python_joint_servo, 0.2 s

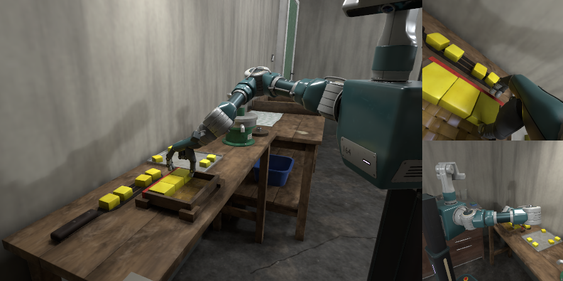R joints 105 61 -121 121 -140 75 -78, 535 -260 57, 12 -6 -99, 86 -48 13, 64, tips 16 7 125, 24 85 125, 6 85 125, -10 41 62, -22 40 56. Torso joints 603. Base. Camera 479 551 418, -6 -95 -30, -100 6 0
arm.servo_j([1.837, 1.070, -2.109, 2.113, -2.437, 1.309, -1.363])
arm.gripper.move(0.064)
arm.move_thumb(0.016, 0.007, 0.125)
arm.move_index(0.024, 0.085, 0.125)
arm.move_middle(0.006, 0.085, 0.125)
arm.move_ring(-0.010, 0.041, 0.062)
arm.move_little(-0.022, 0.040, 0.056)
torso.move(0.603)
base.move(0.000, 0.000, 0.000)

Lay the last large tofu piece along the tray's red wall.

arm.servo_j([1.837, 1.070, -2.109, 2.113, -2.438, 1.308, -1.362])
arm.gripper.move(0.067)
arm.move_thumb(0.016, 0.005, 0.125)
arm.move_index(0.024, 0.089, 0.125)
arm.move_middle(0.006, 0.089, 0.125)
arm.move_ring(-0.010, 0.040, 0.063)
arm.move_little(-0.022, 0.039, 0.057)
